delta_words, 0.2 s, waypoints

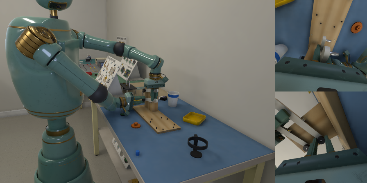R 40 420 1160, 92 0 39, -14 94 32, 25. L 101 379 1064, 0 100 -1, -92 -1 -38, 8. Base. Camera 486, 1 30 95, 100 -2 0

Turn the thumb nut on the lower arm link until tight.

R left 1 tipaway 25 tipleft 10 close 5 L up 2 tipaway 0 close 1 B500500500
